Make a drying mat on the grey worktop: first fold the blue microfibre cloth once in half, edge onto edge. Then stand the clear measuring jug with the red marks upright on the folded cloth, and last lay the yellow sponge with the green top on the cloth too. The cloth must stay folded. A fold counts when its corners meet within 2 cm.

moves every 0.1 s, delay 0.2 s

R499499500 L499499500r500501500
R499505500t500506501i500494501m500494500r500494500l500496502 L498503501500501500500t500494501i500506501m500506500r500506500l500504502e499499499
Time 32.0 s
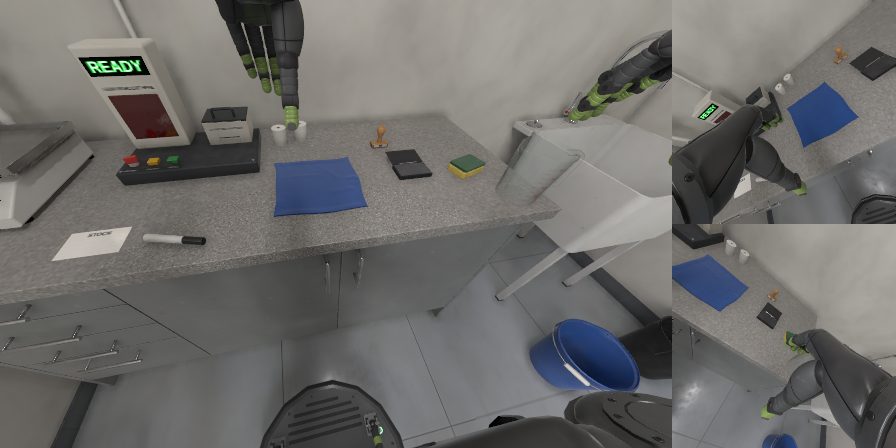C548 R588531314500600500481500598096t515488623i521606624m504606625r487607622l472604602e631529242 L485528326500600500519500402096t515512623i521394624m504394625r487393622l472396602e419509280

R498515501500498500500t500511501i500489501m500488500r500488500l500491504 L497508504500502500500t500489501i500511501m500512500r500512500l500509504e495498496
R497522502500497500500t500512501i500488501m500488500r500488500 L495513506500503500500t500488501i500512501m500512500r500512500e492499496
R497523503500497500500t500512500i500488500m500488500r500488500 L495513506500503500500t500488500i500512500m500512500r500512500
R496521503500498499500t500512500i500489500m500488500r500488500l501495503e503530518 L495512506500503500500t500488500i500511500m500512500r500512500l501505503
R496521503500497499500t500512500i500489500m500488500r500488500l501490503e502514499 L496513506500503500500t500488500i500511500m500512500r500512500l501510503
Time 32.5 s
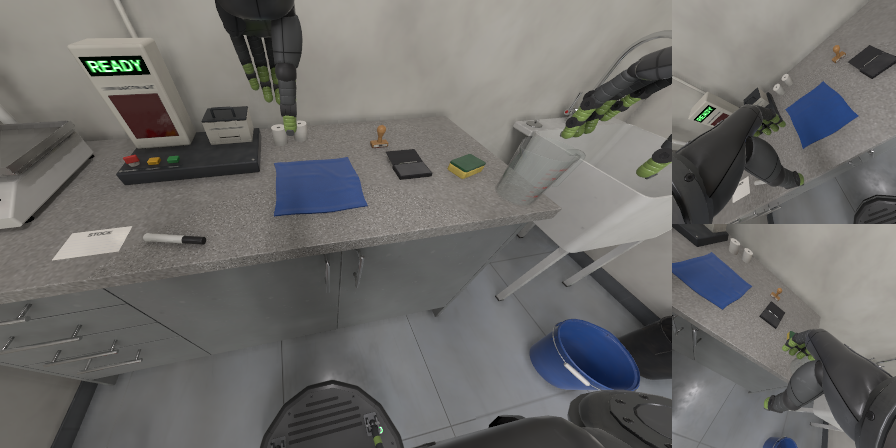C548 R588538315499600500478500598075t515502624i521591626m504592625r488593622l472596606e633540247 L484532328500600500516500401075t515498624i521409626m504408625r488408622l472404606e416509279

R496522502500497499500t500512500i500489500m500488500r500488500l501485502e502497477 L495514506500503500500t500488500i500511500m500512500r500512500l500515503
R496532502500496500500t500511500i500489500m500488500r500489500l500485501e502490462 L494519508500504499500t500489500i500511500m500512500r500511500l500515501
R494545504500495500500t500502500i500499500m500499500r500495500l500492500e500491464 L492526511500506499500t500499500i500501500m500501500r500505500l500508500
R488550509500495501500t501511498i500494499m500497499r500496500l500495500e499493477 L491532514500507500500t501489498i500506499m500503499r500504500l500505500
R480549514500494500500t500501500i500497500m500497500e500497496 L490535516500507500500t500499500i500503500m500503500l500502500
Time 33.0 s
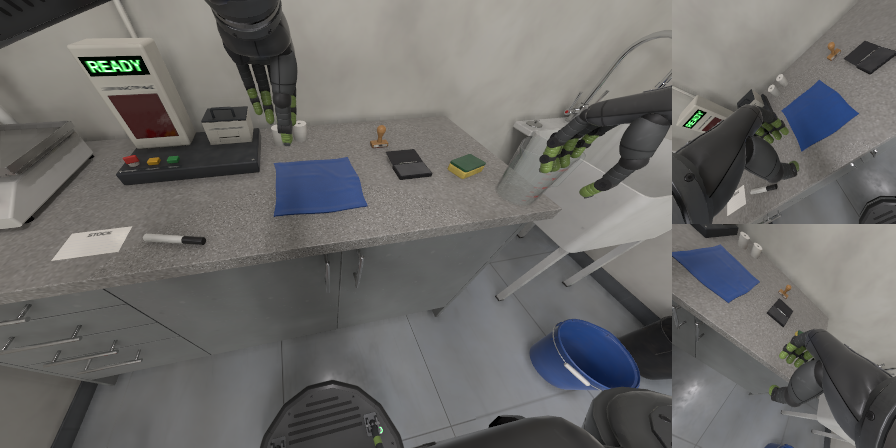C548 R586554317500600500472500596043t515518624i521575626m504575625r488575622l473577609e634541238 L482541332500600500509500400043t515482624i521425626m504425625r488425622l473423609e412515281

R471541519500494500500t500499500i500499500m500499500 L490534517500507500500t500497500m500504500l500502500e487528507
R464536523500493500500t500509499i500494499m500497500 L490534516500507500500t500492499i500505499m500503500
R459528526501494500500t500501500i500499500m500499500 L491531515500507500500t499500500i500501500m500501500
R456522526501494500500t500505500i500497500m500498500 L492527513501507500500i500499500
R454517526501494500500t500496501i500503501 L492526512501506500500m500499500
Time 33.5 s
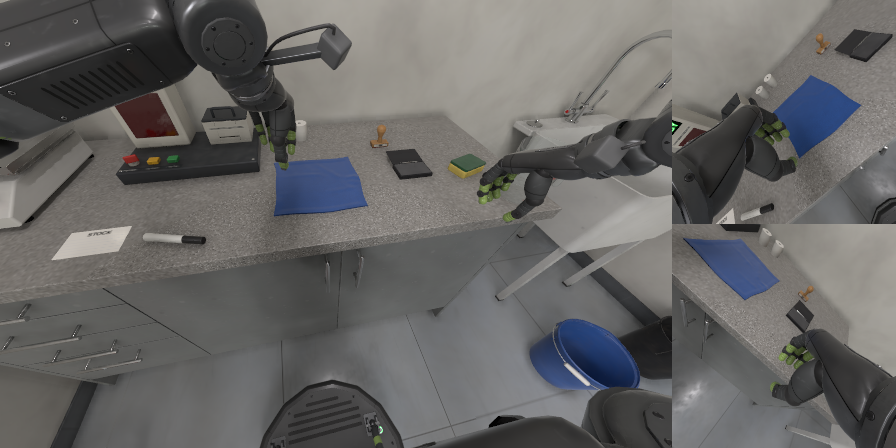C549 R572574326500600500462500593031t515525624i521570625m504573625r488573622l473575609e634547250 L478558340500600499496499400031t515475624i521430625m504428625r488427622l472425609e406528284

R453513527500495500500i500502500e474542566 L493524510500505500500
R453510527500495500500e468536561 L493523510500505500500
R452508527501495500500e464528555 L493522510500505499500
R451508526501495500500 L493523509500505499500
R452507526501495500500 L493522509500505500500
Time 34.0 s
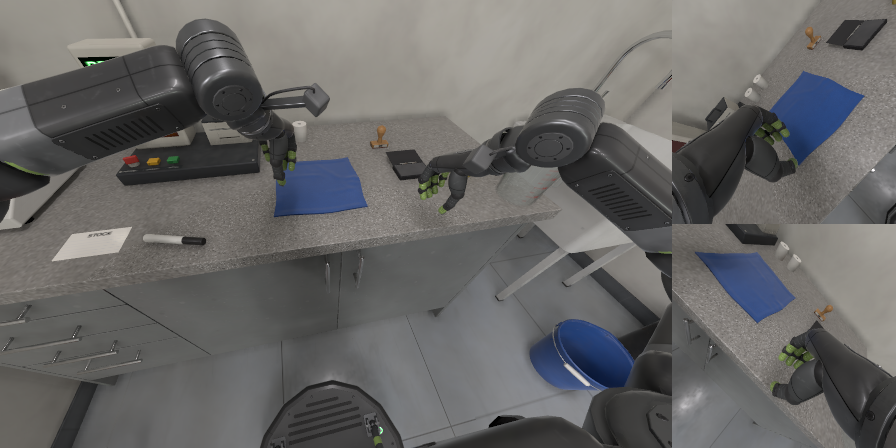C548 R549582340500600499453500589036t515522625i521573625m504572625r488573622l473575609e621567282 L475571346500600500487500401037t515479624i521428625m504427625r488427622l472425609e402536284

R452507527500495500500 L494522509501505500500
R452508527501496500500 L493522510501505500500
R452508526501496500500 L494522509500505500500
R454507525501495500500 L493521509500505500500
R463505520501496500500 L495517507500504500500
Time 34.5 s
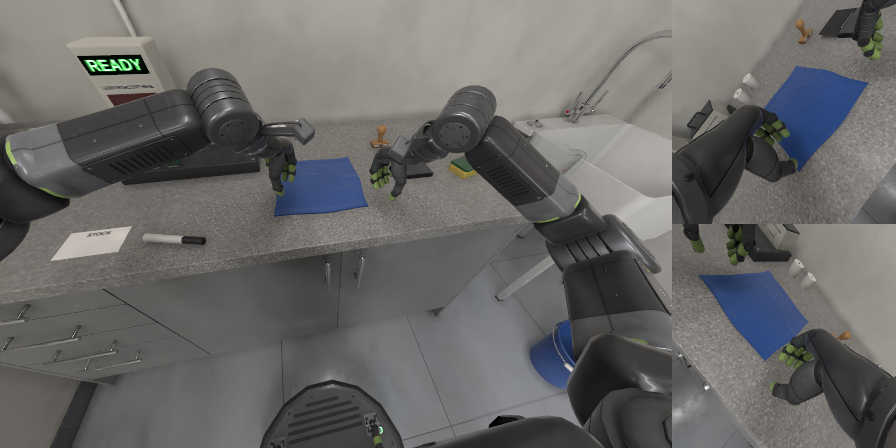C549 R526586354500600500447500585036t515522625i521573625m504572625r488573622l473575609e600574301 L472582351500600500478500402037t515479624i521428625m504427625r488427622l472425609e400544284

R474503514 L496511505501503500500
R487501507501499500500 L499505501e499501499
hold
hold
hold
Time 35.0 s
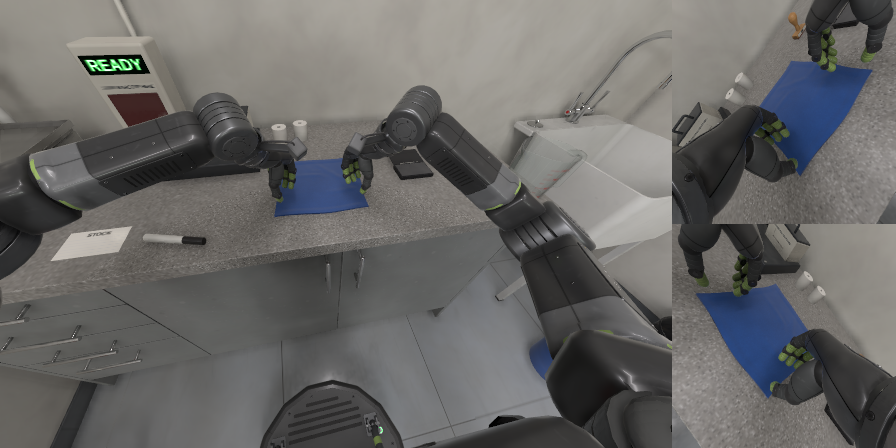C548 R514588361501600500443500582036t515522625i521573625m504572625r488573622l473575609e590575308 L471588354500600500474500404037t515479624i521428625m504427625r488427622l472425609e400547284

hold
hold
hold
R499498498 L500497498
R499497498
hold
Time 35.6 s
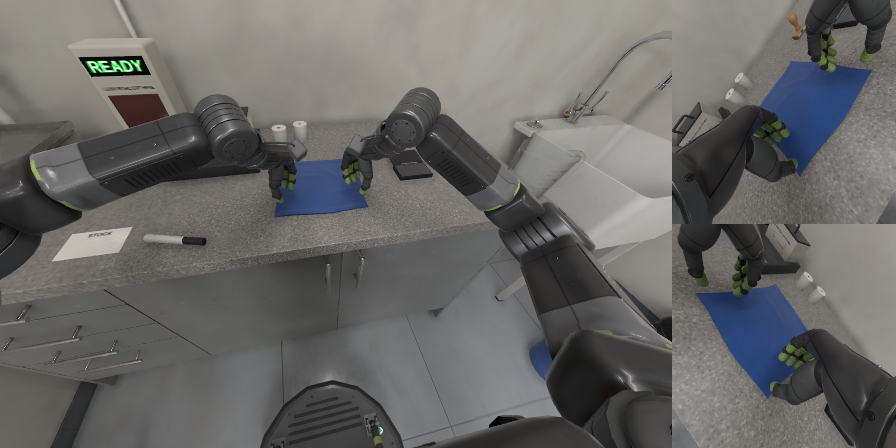C548 R514588361500600500443500582036t515522625i521573625m504572625r488573622l473575609e590575308 L471589354500600500474500404037t515479624i521428625m504427625r488427622l472425609e399547284

hold
L499499499
hold
R500502499 L499502499
R500509499 L498509499
R499517500 L497516500
R499521501 L496521501
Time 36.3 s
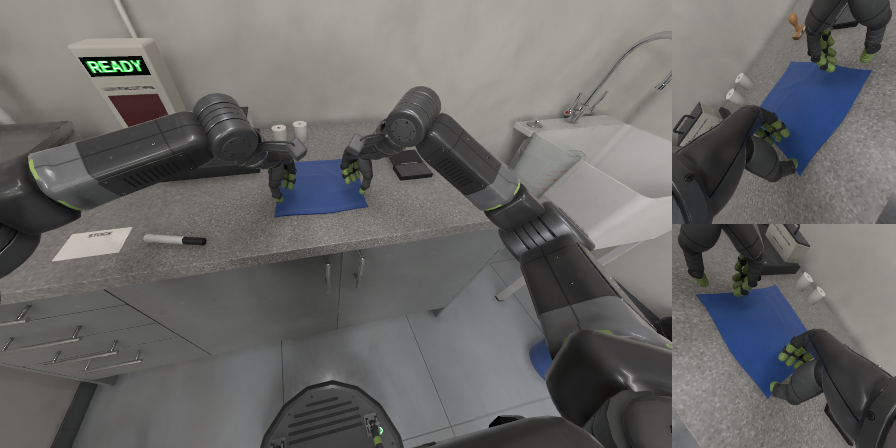C548 R514589361500600500443500582036t515522625i521573625m504572625r488573622l473575609e590575307 L470589354500600500474500404037t515479624i521428625m504427625r488427622l472425609e399548284

R499520501 L497520501
R499516500 L498517499
R499512499 L499512499
R500509499 L499509499
R500507499 L499507499
